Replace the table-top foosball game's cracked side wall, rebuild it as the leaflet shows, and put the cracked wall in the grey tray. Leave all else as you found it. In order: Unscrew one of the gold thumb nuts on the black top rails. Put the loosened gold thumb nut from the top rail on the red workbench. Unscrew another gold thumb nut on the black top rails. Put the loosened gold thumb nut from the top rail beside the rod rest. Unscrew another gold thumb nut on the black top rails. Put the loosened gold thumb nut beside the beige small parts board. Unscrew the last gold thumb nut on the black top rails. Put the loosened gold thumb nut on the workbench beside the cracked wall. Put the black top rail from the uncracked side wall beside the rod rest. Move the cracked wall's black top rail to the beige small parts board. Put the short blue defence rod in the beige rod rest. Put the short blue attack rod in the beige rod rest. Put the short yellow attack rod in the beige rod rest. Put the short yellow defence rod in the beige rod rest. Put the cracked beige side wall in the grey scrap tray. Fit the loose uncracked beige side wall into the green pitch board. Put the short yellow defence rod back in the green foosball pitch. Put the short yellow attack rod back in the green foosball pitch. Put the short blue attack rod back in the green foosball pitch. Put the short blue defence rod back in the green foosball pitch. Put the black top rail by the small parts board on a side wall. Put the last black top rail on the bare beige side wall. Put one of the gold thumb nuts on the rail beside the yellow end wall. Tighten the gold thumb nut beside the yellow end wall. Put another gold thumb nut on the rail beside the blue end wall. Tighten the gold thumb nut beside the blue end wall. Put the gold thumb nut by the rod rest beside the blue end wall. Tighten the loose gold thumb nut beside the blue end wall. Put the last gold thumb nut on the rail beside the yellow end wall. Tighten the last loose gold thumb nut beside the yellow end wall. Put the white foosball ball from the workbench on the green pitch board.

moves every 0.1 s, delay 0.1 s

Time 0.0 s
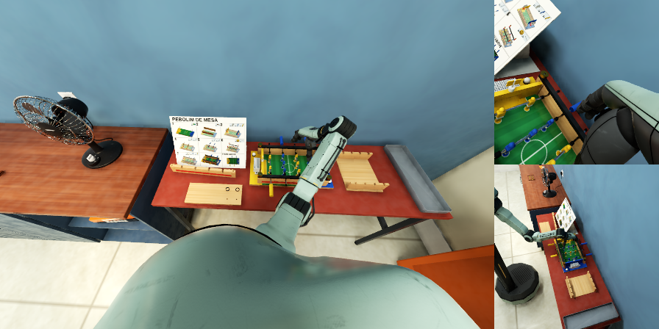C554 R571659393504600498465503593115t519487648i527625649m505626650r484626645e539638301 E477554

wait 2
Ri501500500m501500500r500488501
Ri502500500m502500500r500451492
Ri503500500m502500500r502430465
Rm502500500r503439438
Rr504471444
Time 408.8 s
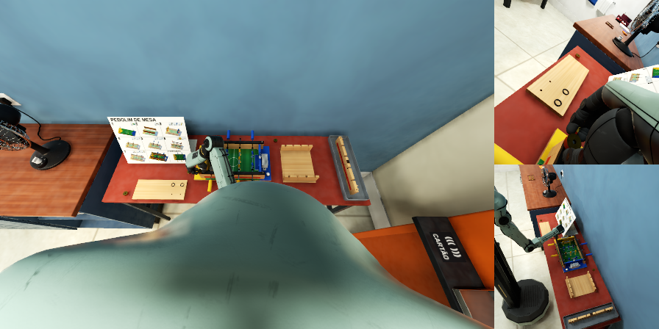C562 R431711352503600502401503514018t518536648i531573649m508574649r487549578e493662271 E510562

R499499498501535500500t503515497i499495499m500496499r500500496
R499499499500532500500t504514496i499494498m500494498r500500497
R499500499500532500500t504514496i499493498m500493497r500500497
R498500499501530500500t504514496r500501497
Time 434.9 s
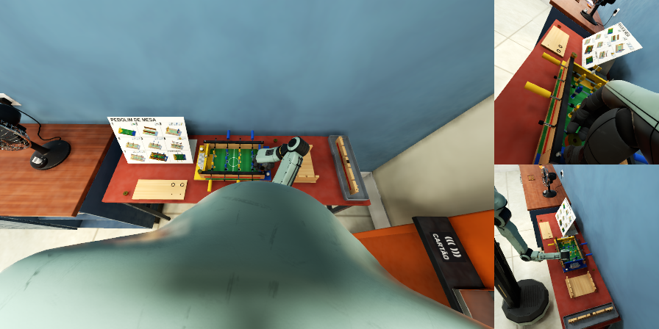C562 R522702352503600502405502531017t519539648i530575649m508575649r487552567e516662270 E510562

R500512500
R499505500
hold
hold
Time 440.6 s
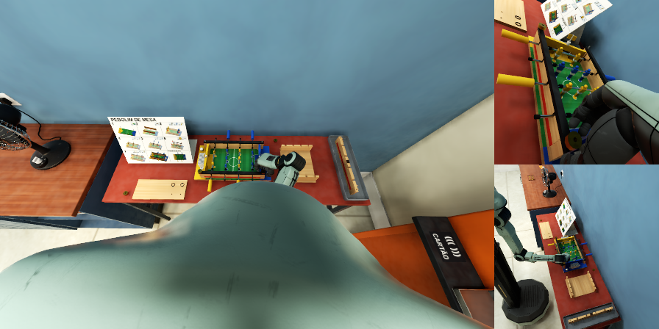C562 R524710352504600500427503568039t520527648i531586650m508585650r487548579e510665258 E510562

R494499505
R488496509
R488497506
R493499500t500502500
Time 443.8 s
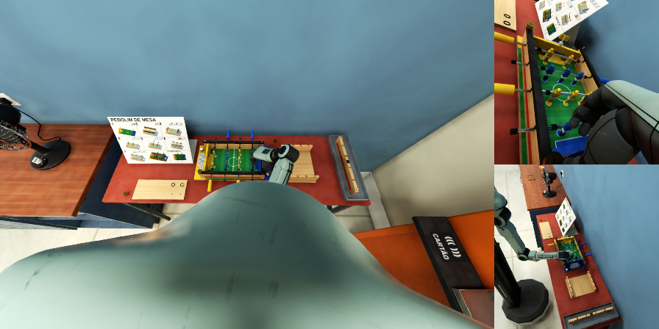C562 R519710361504600500427503568045t515522649i531586650m508585650r487548579e511664263 E510562

R504500494t506497501
R504500494t506499501
R503500493t506501501
R501500493t506503500
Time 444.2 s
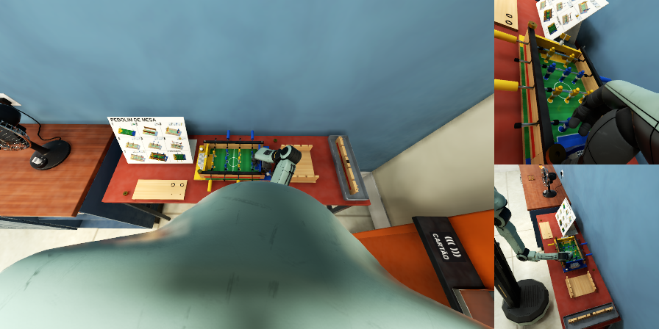C562 R521710359504600501427503568047t517520649i531586650m508585650r487548579e511664262 E510562

R500501493t506504500
R500501493t506505500
R499500493t506506500
R498500493t506507499
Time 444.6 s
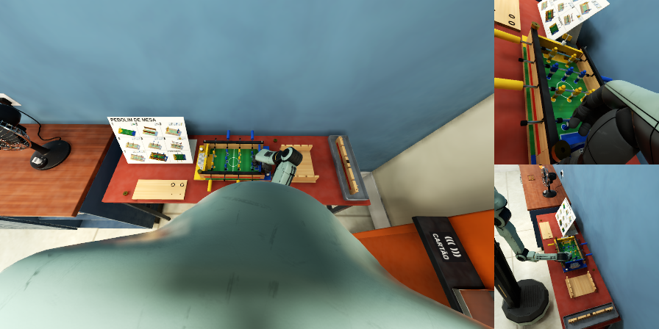C562 R521710357504600500427503568045t519521650i531586650m508585650r487548579e510665260 E510562

R497501493t506508499
R496501494t505508499
R496501496t505509499
Rt504509499
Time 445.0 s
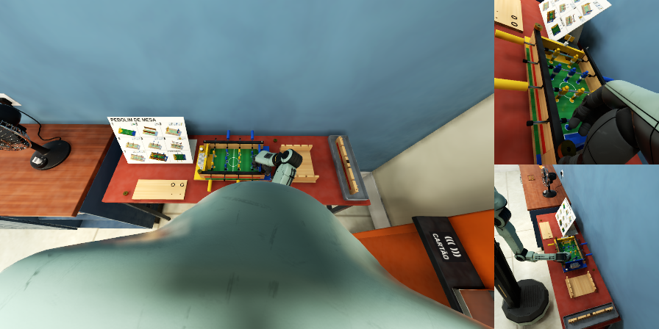C562 R521710355504600500427503568044t521522649i531586650m508585650r487548579e509665259 E510562

Rt503510499
R498500500t502511498
hold
R495500499t502512498
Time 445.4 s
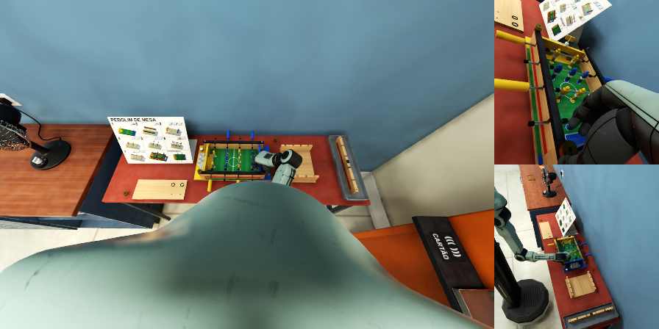C562 R521710354504600500427503568043t521523649i531586650m508585650r487548579e509665259 E510562

R492500498t502512498
R492500498t502513498
R493500499t501514498
R493500501t499514498
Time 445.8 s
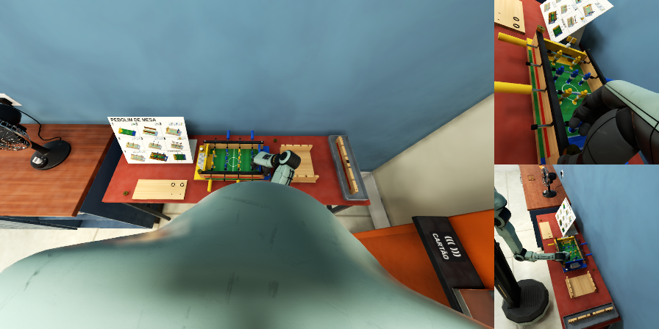C562 R518710353504600500427503568042t523525649i531586650m508585650r487548579e508665257 E510562

R493500502t498514498
R494500503t496513498
R495500503t495510498
R496500504t494505498
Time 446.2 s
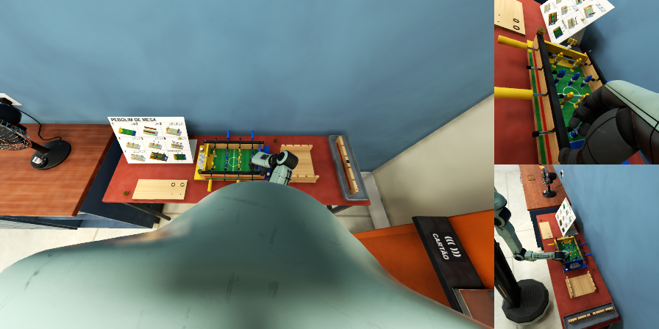C562 R516710353504600500427503569031t524535648i531586650m508585650r487548579e508666256 E510562

R496500504t494501499
R497500504t494498500
R498500505t494495501
R498500505t494494501
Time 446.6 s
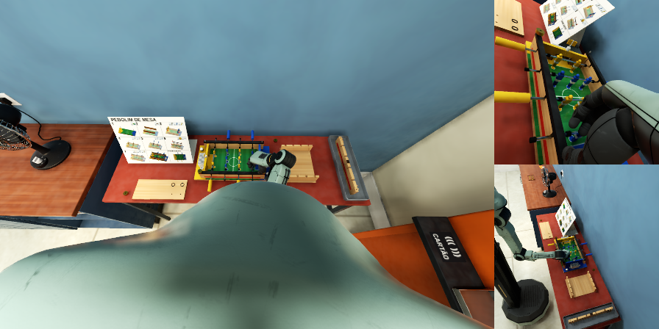C562 R514710355504600500427503569031t521535647i531586650m508585650r487548579e508666257 E510562

R499501506t494493501
R500501506t494493500
R501501506t494493500
R502500506t494493500
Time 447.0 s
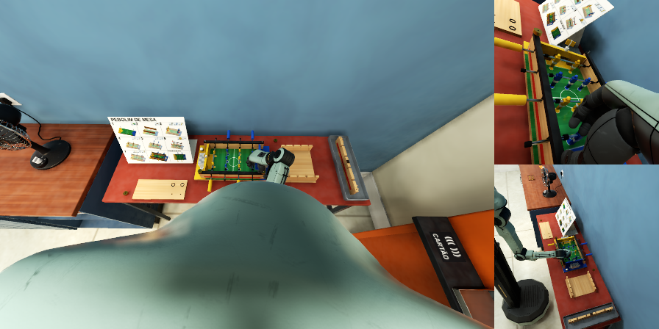C562 R513710357504600500427503569035t520531648i531586650m508585650r487548579e508665259 E510562

R503500506t495492501
R504500506t495492501
R505500505t495492501
R506501504t496492501
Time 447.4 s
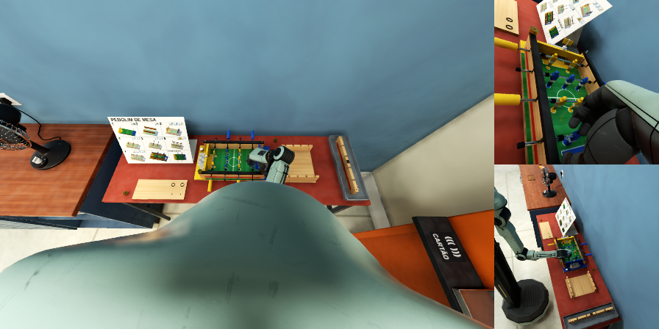C562 R513710359504600500427503569037t519529648i531586650m508585650r487548579e509665260 E510562

R507501503t496492501
R508501502t497491501
R508501501t497490501
R508501500t498489501
